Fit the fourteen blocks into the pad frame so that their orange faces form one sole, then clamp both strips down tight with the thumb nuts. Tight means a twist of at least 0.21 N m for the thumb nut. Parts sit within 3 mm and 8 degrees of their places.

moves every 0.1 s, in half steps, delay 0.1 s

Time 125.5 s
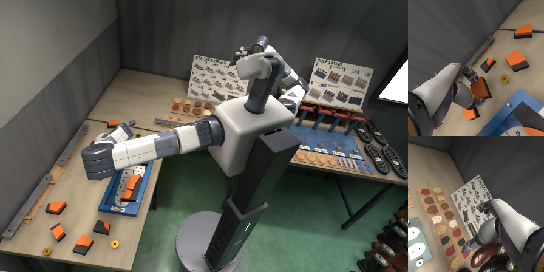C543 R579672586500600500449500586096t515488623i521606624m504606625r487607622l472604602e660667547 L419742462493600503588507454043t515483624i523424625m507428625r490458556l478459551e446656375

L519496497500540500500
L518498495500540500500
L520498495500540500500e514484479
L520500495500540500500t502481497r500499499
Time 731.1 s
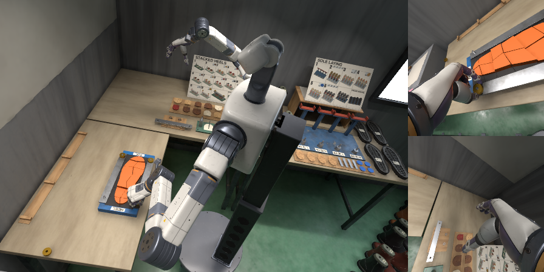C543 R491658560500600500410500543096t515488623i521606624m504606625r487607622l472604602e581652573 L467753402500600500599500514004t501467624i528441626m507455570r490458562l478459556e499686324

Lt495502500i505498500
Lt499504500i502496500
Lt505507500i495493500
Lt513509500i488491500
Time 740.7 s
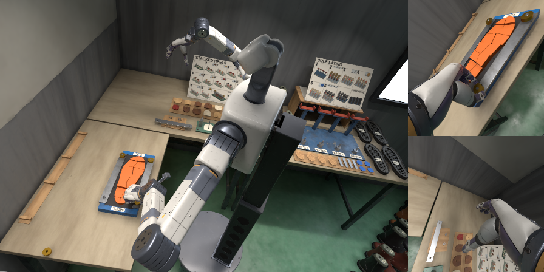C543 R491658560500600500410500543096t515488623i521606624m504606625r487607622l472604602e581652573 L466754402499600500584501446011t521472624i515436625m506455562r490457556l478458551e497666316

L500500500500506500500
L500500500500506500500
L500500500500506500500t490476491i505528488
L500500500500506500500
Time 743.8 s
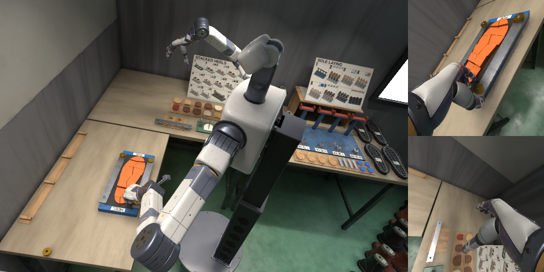C543 R491658560500600500410500543096t515488623i521606624m504606625r487607622l472604602e581652573 L466753402499600500580501440029t515483624i515423625m506456574r490459565l479461559e497664315

L500492500
hold
hold
L500494500
L499486498
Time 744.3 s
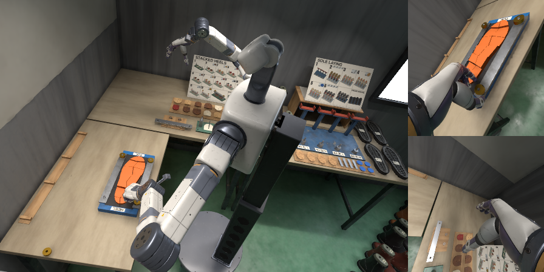C543 R491658560500600500410500543096t515488623i521606624m504606625r487607622l472604602e581652573 L466752402499600500580501440029t515483624i515423625m506456574r490459566l479461559e497663315

L494476496500498500500
L487472491500494500500
L469476480500488500500
L454486467500482500500
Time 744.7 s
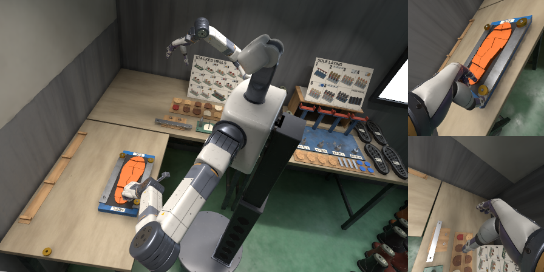C543 R491658560500600500410500543096t515488623i521606624m504606625r487607622l472604602e581652573 L464747401499600500582501442029t515483624i515423625m506456574r490459566l479461559e496658314

L439494455500476500500
L431498448500474500500
L425500441500472500500
L425500440500470500500
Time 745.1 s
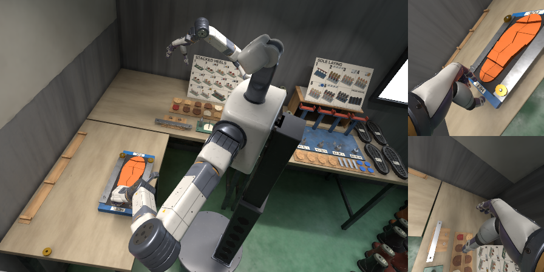C543 R491658560500600500410500543096t515488623i521606624m504606625r487607622l472604602e581652573 L451746391499600500590501457029t515483624i515423625m506456574r490459566l479461559e496653313

L427500440500470500500
L428498442500470500500
L425498441500470500500
L425498441500470500500
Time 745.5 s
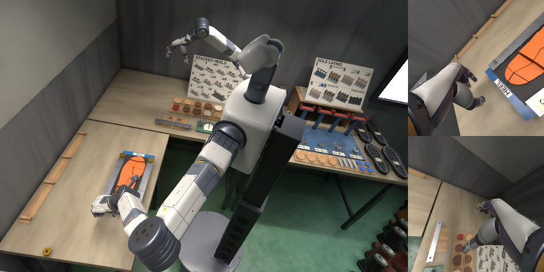C543 R491658560500600500410500543096t515488623i521606624m504606625r487607622l472604602e581652573 L438746380500600500597500474029t515483624i515423625m506456574r490459566l479461559e496652313

L425498444498472501500
L422500443498470501500
L425502441500470500500
L427500440500470500500
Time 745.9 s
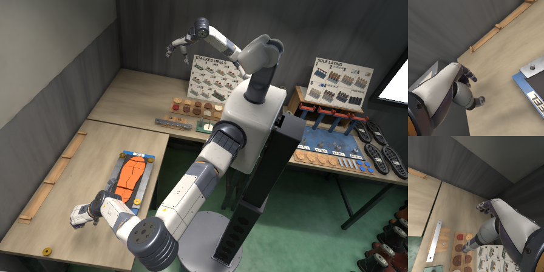C543 R491658560500600500410500543096t515488623i521606624m504606625r487607622l472604602e581652573 L421746367500600500600500498029t515483624i515423625m506456574r490459566l479461559e495655315

L427498440498470501500
L426500443499472503500
L427504445501472502500
L429510449500472500500
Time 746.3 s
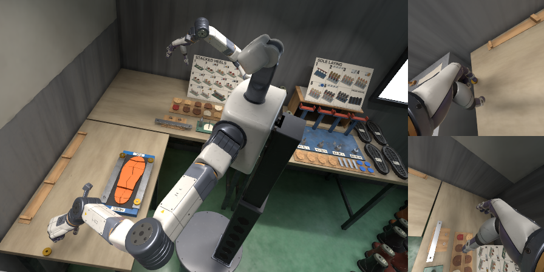C543 R491658560500600500410500543096t515488623i521606624m504606625r487607622l472604602e581652573 L405746354500600500598500519029t515483624i515423625m506456574r490459566l479461559e492662318

L439522459498476501500
L452532468498482501500
L475538481498490501500e483530524
L491538491
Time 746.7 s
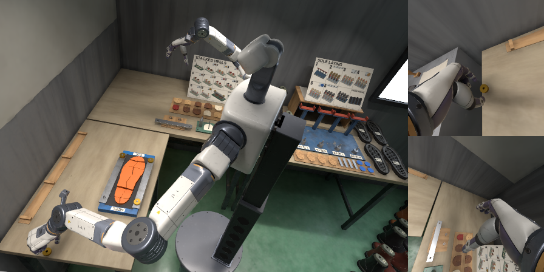C543 R491658560500600500410500543096t515488623i521606624m504606625r487607622l472604602e581652573 L394751346500600500594500534029t515483624i515423625m506456574r490459566l479461559e488671324

L499528498
L501518497
hold
hold
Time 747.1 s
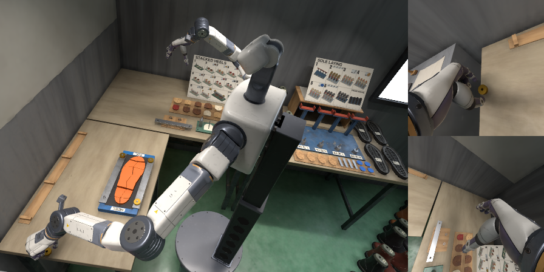C543 R491658560500600500410500543096t515488623i521606624m504606625r487607622l472604602e581652573 L394756345500600500594500534029t515483624i515423625m506456574r490459566l479461559e487673325

hold
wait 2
L500504500
L498506501500498500500
L498510501
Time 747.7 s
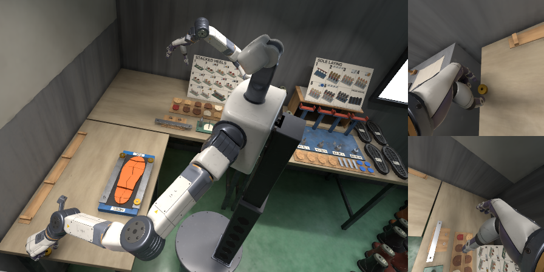C543 R491658560500600500410500543096t515488623i521606624m504606625r487607622l472604602e581652573 L394757345500600500594500534029t515483624i515423625m506456574r490459566l479461559e487673325

L497512499
L497516499
L498518501
L498516501
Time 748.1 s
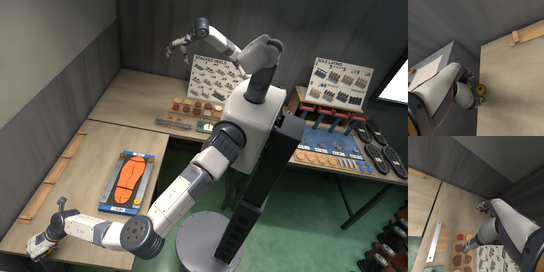C543 R491658560500600500410500543096t515488623i521606624m504606625r487607622l472604602e581652573 L393760345500600500594500535029t515483624i515423625m506456574r490459566l479461559e487676327

L499514498500498500500
L499510498
L500508500
hold
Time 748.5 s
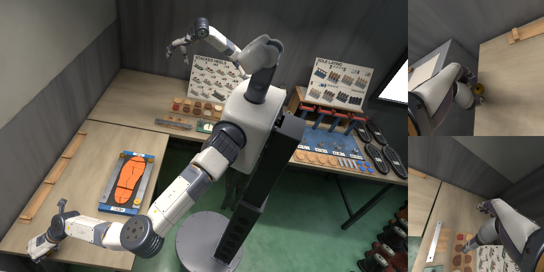C543 R491658560500600500410500543096t515488623i521606624m504606625r487607622l472604602e581652573 L393762345500600500593500536029t515483624i515423625m506456574r490459566l479461559e486677328

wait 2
Lt499495500i500505500
hold
Li500505500
Lt500496500i500505500
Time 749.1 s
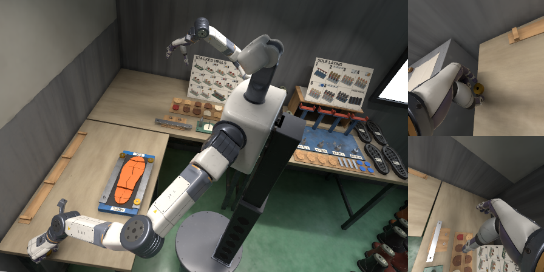C543 R491658560500600500410500543096t515488623i521606624m504606625r487607622l472604602e581652573 L393762345500600500593500536023t515480624i515427625m506456574r490459566l479461559e486677328

Li500505500
Lt500497500i500505500
Lt500496500i500505500
Li500505500
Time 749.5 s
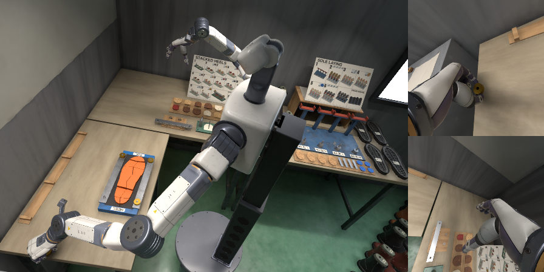C543 R491658560500600500410500543096t515488623i521606624m504606625r487607622l472604602e581652573 L393762345500600500593500536017t515476624i515433626m506456574r490459566l479461559e486677328

Lt500499500i500503500
Lt501495499i501506498m500500499r500500499l500499499
Lt501490498i502510497m500500497r500500497l501500497
Ll501499497
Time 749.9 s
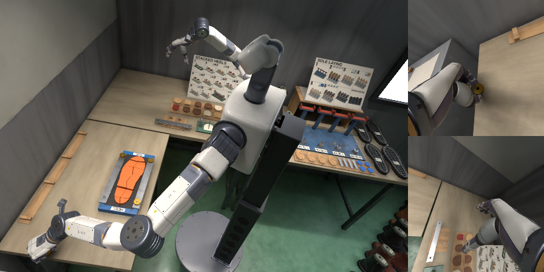C543 R491658560500600500410500543096t515488623i521606624m504606625r487607622l472604602e581652573 L393762345500600500593500536015t515475624i516435625m506456572r490459564l479461558e486677328

Lt501489498i501510498m500500497r500500497
Lm500500497r500500497l501500498
Lm500500497l500500498
Li501510497m500500497r500500497l500500498
